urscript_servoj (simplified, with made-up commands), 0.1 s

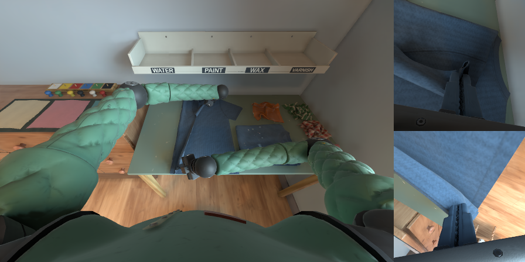R joints 49 36 -97 137 -164 64 -12, 414 81 815, 32 57 -76, -77 -32 -56, 2. L joints 75 7 -100 71 -138 99 -29, 907 -35 835, 40 56 -72, 92 -24 32, 4. Torso joints 730. Base. Head 0 52. Camera 139 -2 1481, 61 0 -79, 0 -100 0
right: servoj([0.8586, 0.6280, -1.7014, 2.3857, -2.8646, 1.1094, -0.2169])
right: rq_move(250)
left: servoj([1.3080, 0.1261, -1.7370, 1.2405, -2.4075, 1.7232, -0.5051])
left: rq_move(247)
set_torso([0.730])
set_base([0.000, 0.000, 0.0000])
set_head([0.0005, 0.9056])

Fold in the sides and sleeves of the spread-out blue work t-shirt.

right: servoj([0.6982, 0.6577, -1.5621, 2.3800, -2.8833, 1.0883, -0.3340])
right: rq_move(255)
left: servoj([1.2977, 0.0957, -1.7392, 1.1896, -2.3924, 1.7350, -0.5213])
left: rq_move(254)
set_torso([0.731])
